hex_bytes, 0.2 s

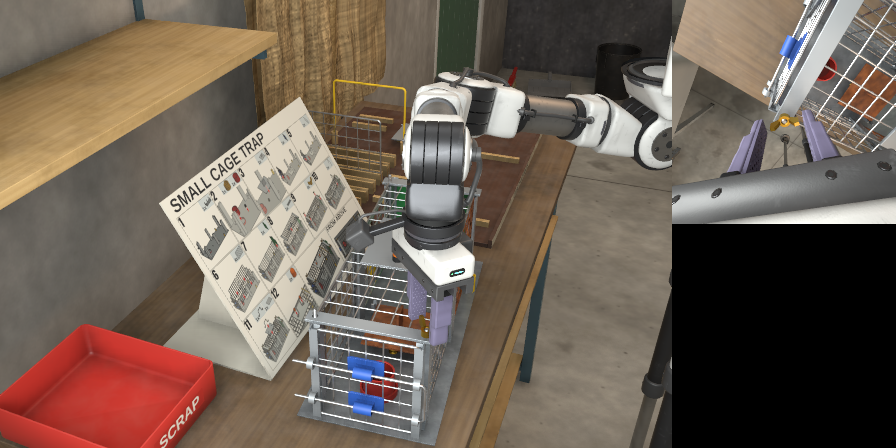R 98 551 695, 0 100 0, -38 0 92, 43. Base. Camera 732, -1 51 86, 100 2 0

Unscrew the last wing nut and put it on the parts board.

8008008008007FEA939C9800800800
